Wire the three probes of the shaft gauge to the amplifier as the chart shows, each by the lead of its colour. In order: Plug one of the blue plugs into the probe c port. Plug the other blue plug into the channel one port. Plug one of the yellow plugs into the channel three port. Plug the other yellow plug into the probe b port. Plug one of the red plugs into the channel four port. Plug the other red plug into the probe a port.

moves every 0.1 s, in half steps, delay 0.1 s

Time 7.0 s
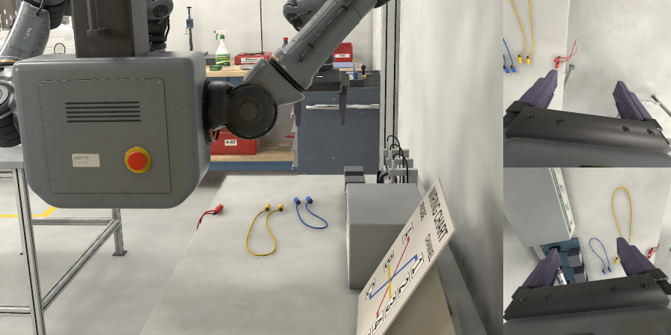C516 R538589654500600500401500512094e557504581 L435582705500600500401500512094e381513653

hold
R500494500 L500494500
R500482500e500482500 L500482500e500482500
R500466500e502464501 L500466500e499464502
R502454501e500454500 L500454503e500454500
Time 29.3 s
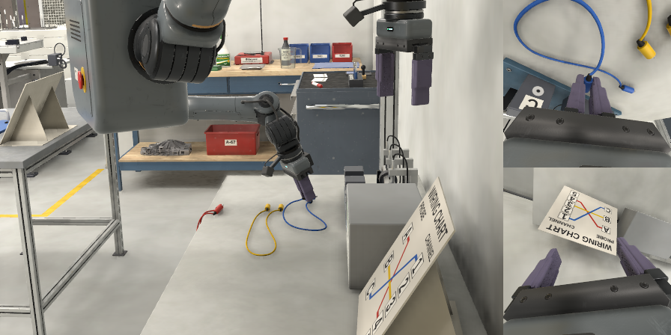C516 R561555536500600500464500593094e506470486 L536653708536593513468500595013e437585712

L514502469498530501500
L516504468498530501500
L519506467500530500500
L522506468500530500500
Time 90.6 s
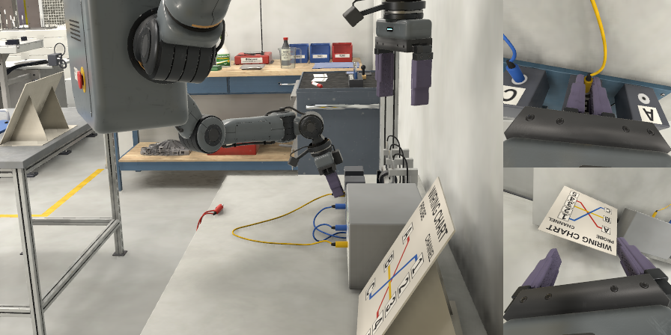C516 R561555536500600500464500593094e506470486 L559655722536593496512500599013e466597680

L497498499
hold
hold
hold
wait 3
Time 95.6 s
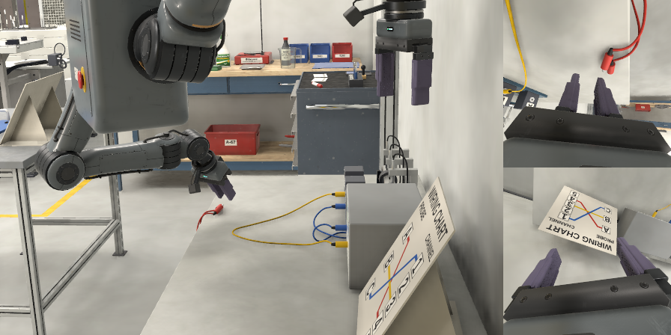C516 R561555536500600500464500593094e506470486 L476653719535579550419500558027e382603640

L468508502504488499500e485488484
L480506499502492499500
L489504500502496499500
L496502501
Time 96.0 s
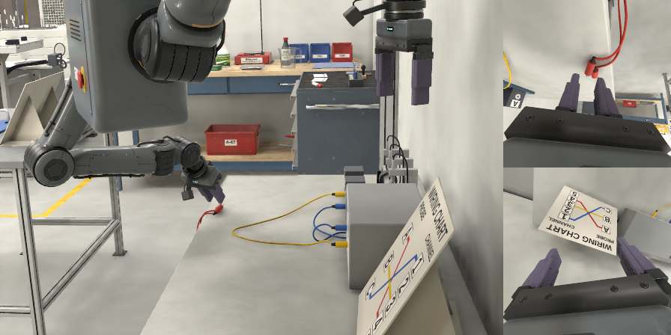C516 R561555536500600500464500593094e506470486 L470654719532577554414499552027e379601637

hold
hold
L500500500500500500495
L501502502
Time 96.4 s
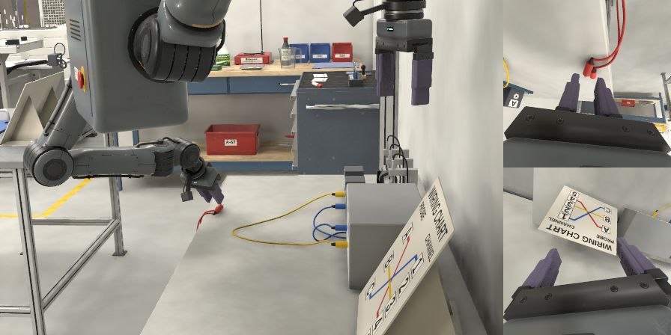C516 R561555536500600500464500593094e506470486 L470654719532577555414499551027e379601637

L501504504501504497500
L502506506503506497500
L502510506503506497500
L504510505503506497500
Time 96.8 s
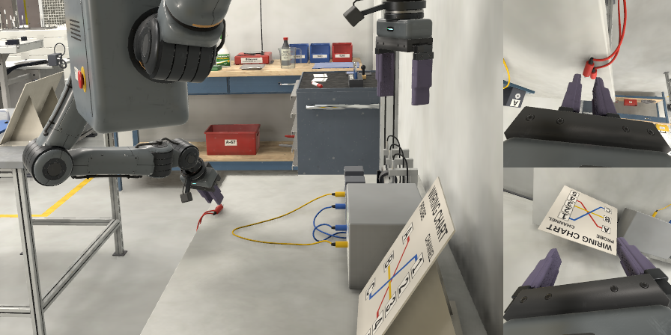C516 R561555536500600500464500593094e506470486 L470655720535576555416500554022e378601638

L504508505504508499500
L502508506504508499500
L501510504503506497500
L500510500503506497500
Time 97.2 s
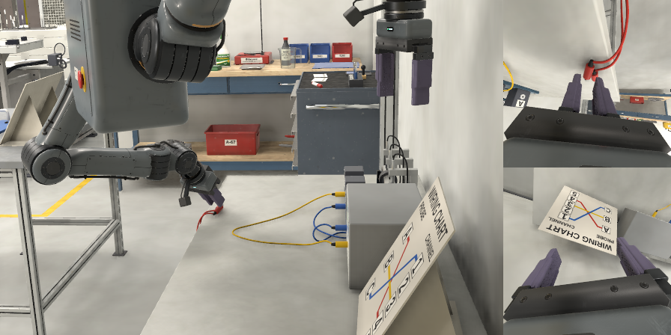C516 R561555536500600500464500593094e506470486 L471657722539574555419500558022e377600639

L500510500
L500510500500502500500
L500508500
L500508500
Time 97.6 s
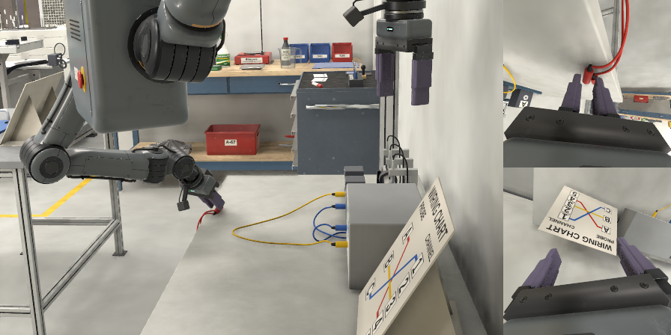C516 R561555536500600500464500593094e506470486 L471660722541573555420500560022e377600639

hold
hold
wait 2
L500502500
L500504500
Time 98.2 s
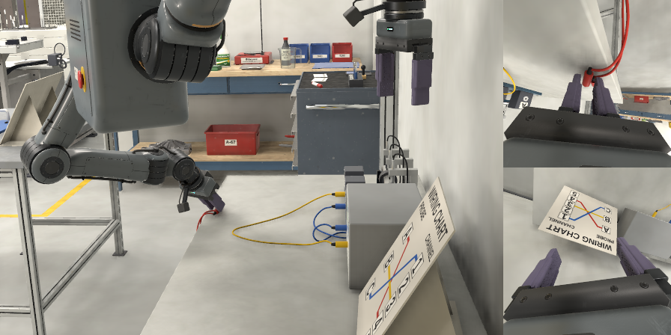C516 R561555536500600500464500593094e506470486 L471660722541573554420500560022e377600639

L501504502
L501506502
L500506500
L502506499502502499500
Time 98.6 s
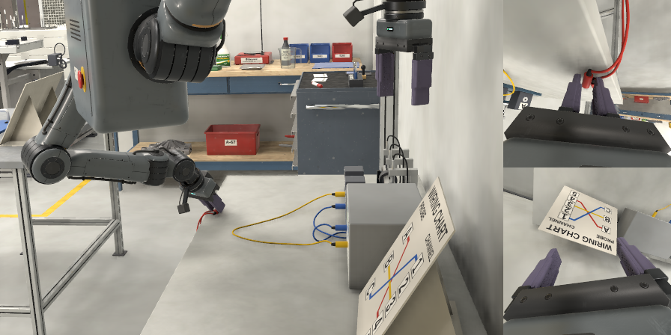C516 R561555536500600500464500593094e506470486 L471662722541573554420500560022e377601639

L502506499
L500506500
hold
L500502500
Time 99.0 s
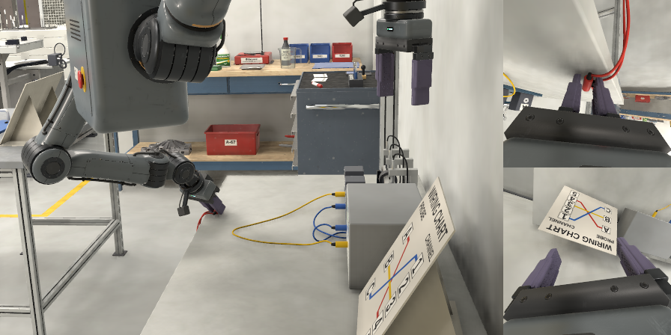C516 R561555536500600500464500593094e506470486 L471663722542572555421500561022e378601640

hold
hold
hold
hold
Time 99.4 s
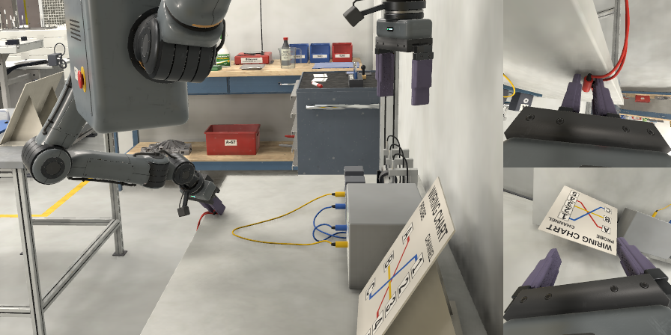C516 R561555536500600500464500593094e506470486 L471663722542572555421500561022e378601640

hold
hold
hold
hold
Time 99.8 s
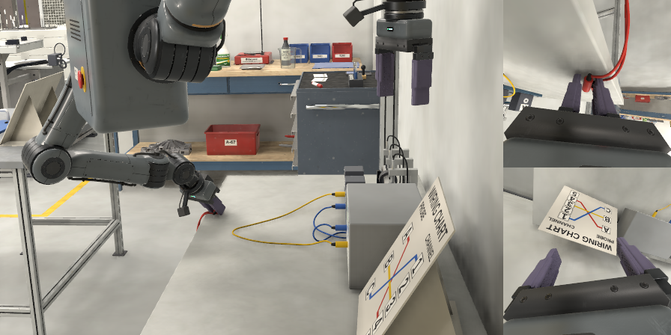C516 R561555536500600500464500593094e506470486 L471663722542572555421500561022e378601640

hold
hold
L500500500500500500478
hold
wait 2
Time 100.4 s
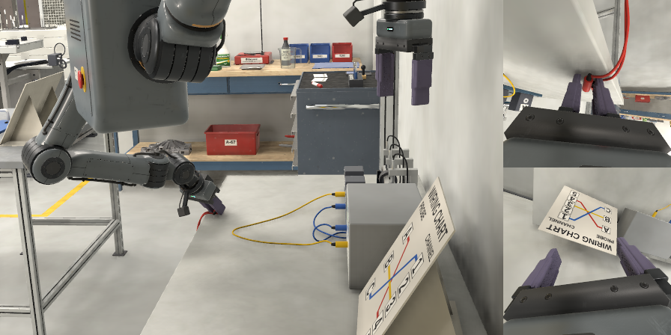C516 R561555536500600500464500593094e506470486 L471663722542572555421500561017e378601640

hold
hold
hold
hold
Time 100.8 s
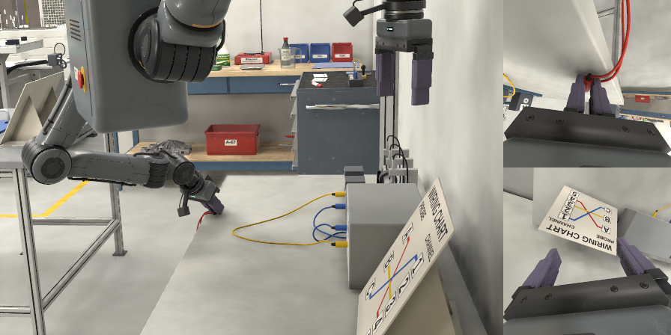C516 R561555536500600500464500593094e506470486 L471663722542572555421500561014e378601640

hold
hold
hold
hold
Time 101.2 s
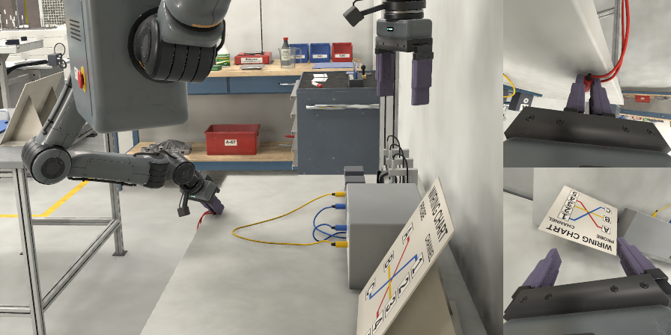C516 R561555536500600500464500593094e506470486 L471663722542572555421500561014e378601640

hold
hold
hold
L503498497
L508494493
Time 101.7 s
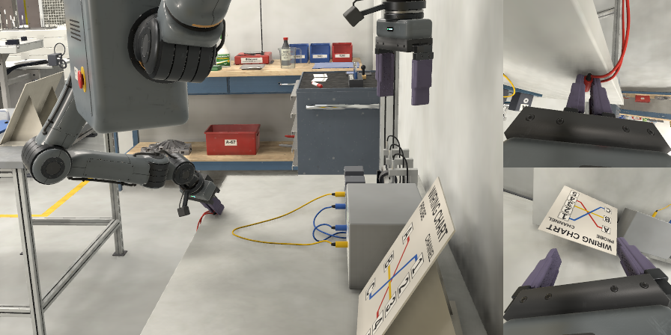C516 R561555536500600500464500593094e506470486 L471663722542572555421500561014e378601639

L513490490
L517490489498500501500
L521490488497502503500
L523488487497506503500
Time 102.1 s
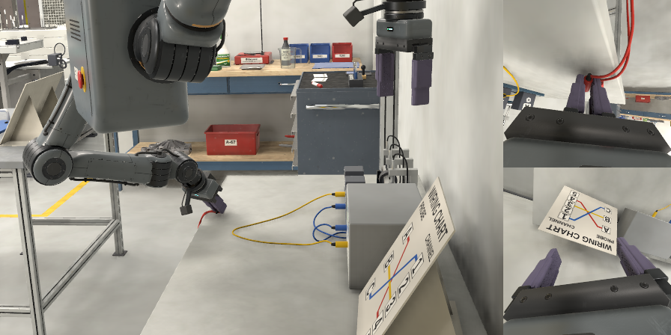C516 R561555536500600500464500593094e506470486 L474661719542573554421500561014e379602639

L525488486497508503500
L525490486497508503500
L525490488496508501500
L525490488496508501500
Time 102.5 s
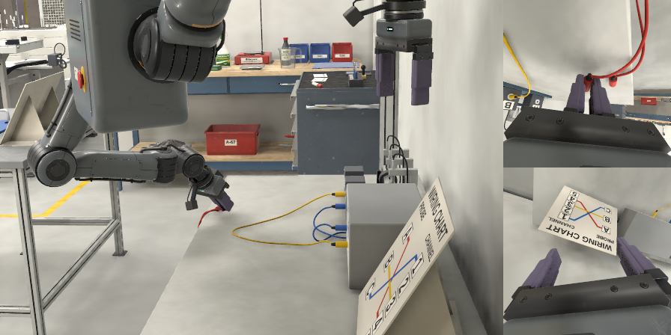C516 R561555536500600500464500593094e506470486 L480659716543575550424499565014e381603641

L525490488497508503500
L527490487495508504500
L525492488495508504500
L522494491497508503500
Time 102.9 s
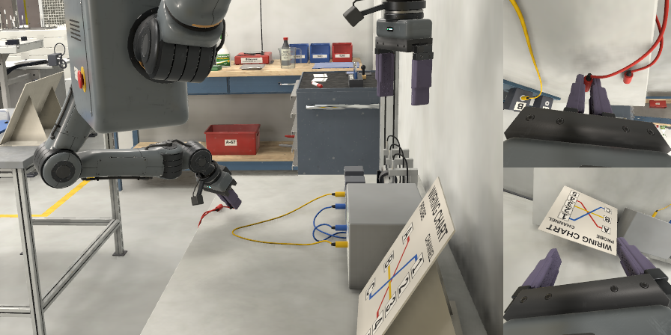C516 R561555536500600500464500593094e506470486 L485656714544578545429500570014e384605644

L519496495498506501500
L516498496498504501500
hold
hold
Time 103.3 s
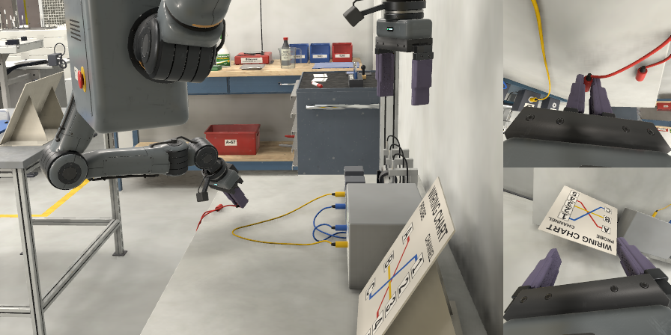C516 R561555536500600500464500593094e506470486 L489656713544579542431500573014e386606645

hold
hold
hold
hold
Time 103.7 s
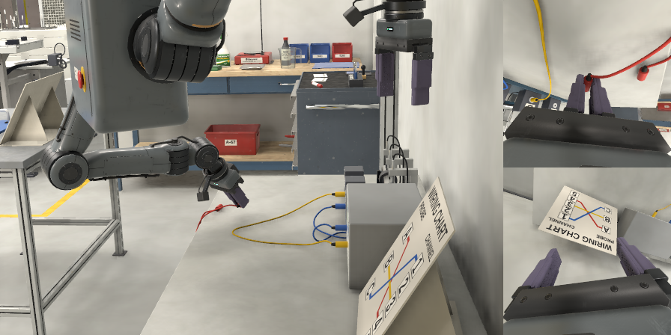C516 R561555536500600500464500593094e506470486 L489656713544579542432500573014e386606645

hold
hold
hold
hold
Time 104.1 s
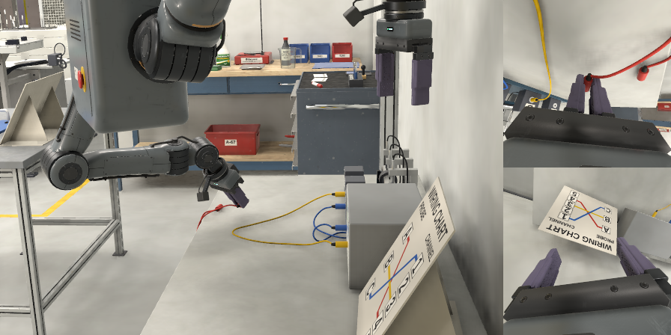C516 R561555536500600500464500593094e506470486 L489656713544579542432500573014e386606645

hold
hold
hold
hold
